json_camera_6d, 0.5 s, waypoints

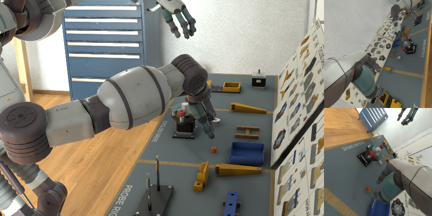R 147 65 1463, 38 87 31, 12 -38 92, 11, tips 22 36 153, 23 81 155, 9 54 92. L 81 -290 1862, 37 86 35, -56 -9 82, 50, tips 22 -23 153, 33 -93 155, 9 -93 155. Base. Camera 691, -4 -93 -37
{"right": {"position": [0.147, 0.065, 1.463], "rotation": [-0.918, 0.312, 0.246, 0.119, -0.377, 0.919], "gripper": 0.011, "thumb": [0.022, 0.036, 0.153], "index": [0.023, 0.081, 0.155], "middle": [0.009, 0.054, 0.092]}, "left": {"position": [0.081, -0.290, 1.862], "rotation": [-0.741, 0.496, -0.453, -0.563, -0.090, 0.822], "gripper": 0.050, "thumb": [0.022, -0.023, 0.153], "index": [0.033, -0.093, 0.155], "middle": [0.009, -0.093, 0.155]}, "base": [0.000, 0.000, 0.000]}

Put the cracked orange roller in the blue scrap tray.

{"right": {"position": [0.161, 0.121, 1.489], "rotation": [-0.918, 0.312, 0.246, 0.119, -0.377, 0.919], "gripper": 0.012, "thumb": [0.022, 0.035, 0.153], "index": [0.023, 0.080, 0.155], "middle": [0.008, 0.054, 0.093]}, "left": {"position": [0.080, -0.289, 1.861], "rotation": [-0.741, 0.496, -0.453, -0.563, -0.091, 0.822], "gripper": 0.050, "thumb": [0.022, -0.023, 0.153], "index": [0.033, -0.092, 0.154], "middle": [0.009, -0.093, 0.154]}, "base": [0.000, 0.000, 0.000]}
